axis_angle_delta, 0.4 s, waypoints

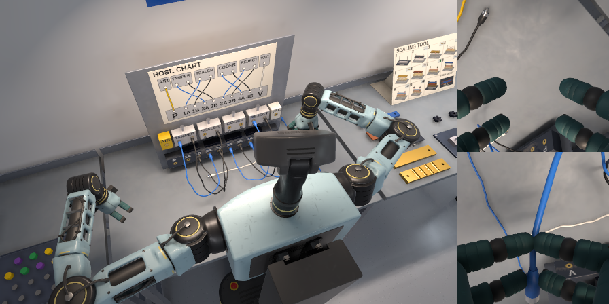R 409 -283 228, -1 0 -100, 23 97 0, 0, tips 19 -6 108, 19 7 108, -19 12 108, -19 -12 108. L 330 460 222, 9 -12 -99, 76 65 -1, 40, tips 19 28 113, 19 -28 113, -19 -28 112, -19 28 112. Base. Camera -204 205 1115, 58 -16 -80, -32 -95 -4

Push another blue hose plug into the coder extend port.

right position: 3.5 17.2 0.3; rotation: 0.00 -0.08 1.00 10.1; thumb: 0.0 0.7 -0.6; index: 0.0 -1.1 -0.9; middle: 0.0 -1.1 -0.8; ring: 0.0 1.1 -0.8
left position: 0.1 0.1 -0.1; rotation: -0.99 0.14 -0.02 0.1; gripper: 4.1; thumb: 0.0 0.0 -0.1; index: 0.0 0.0 -0.1; middle: 0.0 0.0 0.0; ring: 0.0 0.0 0.0
base: 0.0 0.0 0.0
